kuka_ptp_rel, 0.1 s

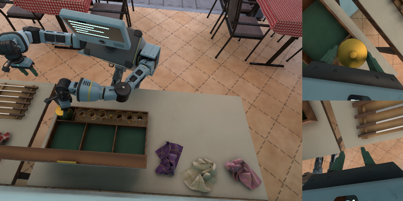R joints 152 62 -86 94 -75 115 -161, 492 -392 203, 0 0 -100, 29 -96 0, 50. L joints 131 -5 -78 67 76 -83 33, 608 -131 107, 33 -25 -91, -62 -79 -1, 83. Torso joints 256. Base. Camera 855 486 1022, -49 -12 -86, -34 94 6

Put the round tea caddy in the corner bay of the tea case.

L: PTP_REL {A1 -0.31, A2 0.09, A3 -0.16, A4 0.39, A5 -0.24, A6 0.17, A7 0.29}
L: GRIP(77.3)
